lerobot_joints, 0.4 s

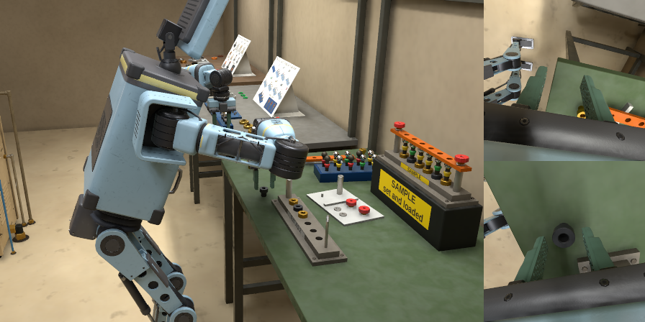R joints 99 29 -89 117 -103 90 2, 389 -79 42, 0 1 -100, 100 -6 0, 47. L joints 100 79 -73 134 91 -95 -38, 344 342 133, 0 1 -100, 100 -5 0, 46. Torso joints 441. Base. Camera -128 -1566 731, 26 90 -36, 96 -28 0
{"right_j1.pos": 99.3, "right_j2.pos": 28.9, "right_j3.pos": -89.2, "right_j4.pos": 117.3, "right_j5.pos": -102.9, "right_j6.pos": 90.0, "right_j7.pos": 1.6, "right_grip.pos": 42, "left_j1.pos": 100.1, "left_j2.pos": 79.1, "left_j3.pos": -73.2, "left_j4.pos": 134.2, "left_j5.pos": 91.3, "left_j6.pos": -95.2, "left_j7.pos": -38.0, "left_grip.pos": 41, "t1.pos": 440.9, "forward.pos": 0.0, "left.pos": 0.0, "turn_left.pos": 0.0}

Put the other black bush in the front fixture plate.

{"right_j1.pos": 98.4, "right_j2.pos": 28.9, "right_j3.pos": -89.9, "right_j4.pos": 116.9, "right_j5.pos": -104.1, "right_j6.pos": 89.3, "right_j7.pos": 1.3, "right_grip.pos": 42, "left_j1.pos": 100.1, "left_j2.pos": 79.1, "left_j3.pos": -73.2, "left_j4.pos": 134.2, "left_j5.pos": 91.3, "left_j6.pos": -95.2, "left_j7.pos": -38.0, "left_grip.pos": 41, "t1.pos": 440.9, "forward.pos": 0.0, "left.pos": 0.0, "turn_left.pos": 0.0}
